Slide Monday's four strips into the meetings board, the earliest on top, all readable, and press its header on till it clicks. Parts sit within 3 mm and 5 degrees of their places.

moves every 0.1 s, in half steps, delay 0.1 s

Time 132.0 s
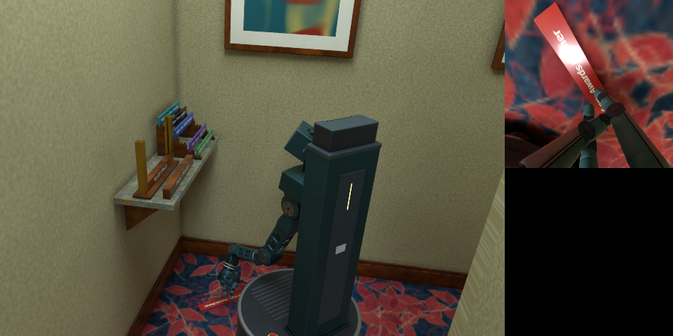C525 R484872654500600500552500585031t500532638i518510662m483510662e534785626

Rt500411518i547527493m453527493
Rt500413500i543525489m458524489
hold
Rt500471491
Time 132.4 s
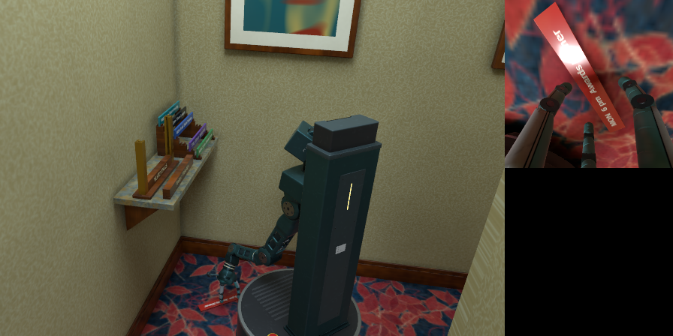C525 R484872654500600500552500585128t500434659i565538656m436537656e534785626

hold
Ri501501499m498501499
R500498500502494499500t500505499i495497500m504498500
R500496500504484501500t500511500i490494500m509495500
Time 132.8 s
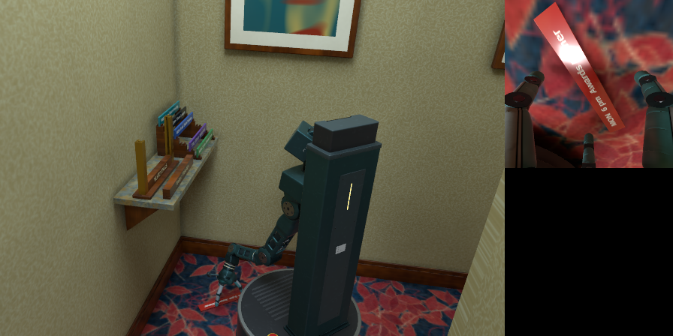C525 R484872654500600500552500585148t500416653i573542652m428542653e534785626

R501492502506468500500t500513500i490494500m510494500
R502490501508454500500t500509500i491495500m509495500
R501486504510442499500t500506500i490494500m509495500
R501482502511434501500t500504500i490494500m509495500
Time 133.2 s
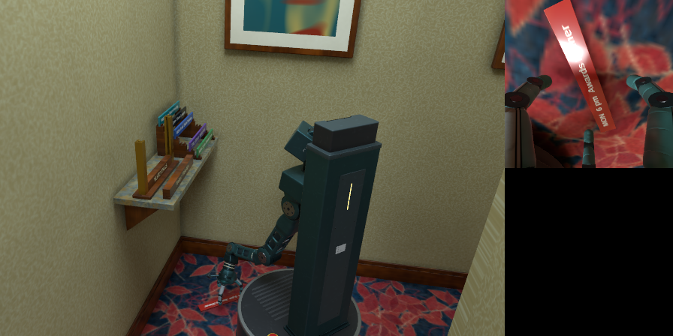C525 R485870655499600505529495596123t500431653i561535653m439535653e532784626

R501480504509432502500t500504500i490494500m509495500
R502482501508432500500t500506500i490494500m509495500
R501484504508430500500t500507500i490494500m509495500
R501484502506430500500t500508500i490494500m510494500
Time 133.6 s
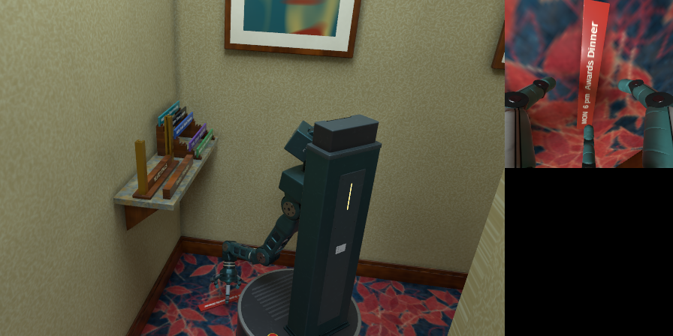C525 R485867655494599510481489598101t500437653i548528653m450529653e530784625

R499484502507432502500t500509500i490494500m510494500
R497486503507432504500t500509500i490494500m510494500
R496490501507430504500t500508500i491495500m510494500
R496492501508430506500t500509500i495497500m505497500
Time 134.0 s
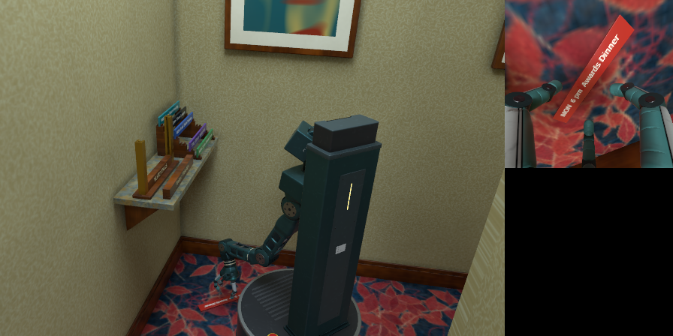C525 R484864656486598511438483576076t500448653i536521653m462522653e530784623

R494494502508432508500t500512500i496498500m505497500
R494496502509432510500t500512500
R494498502509432510500t500504499i493496498m508495498
R496498501511432510500t500513496i482489493m519489493
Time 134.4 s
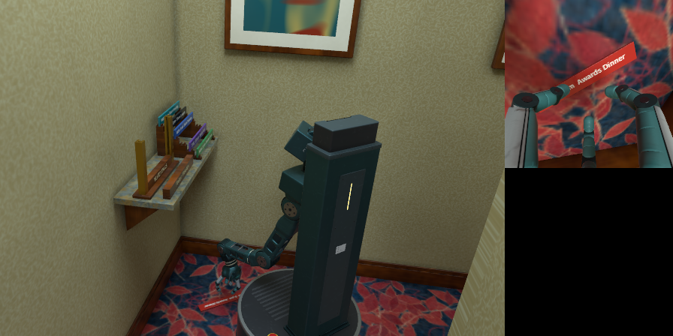C525 R483862656476597507411475537059t500461653i532518653m468519653e532786620

R498500501513432509500t500502500i501500500m500500499
R498500501512432507500m495503502
R500502500514432505500
R500502500514432505500t500499500
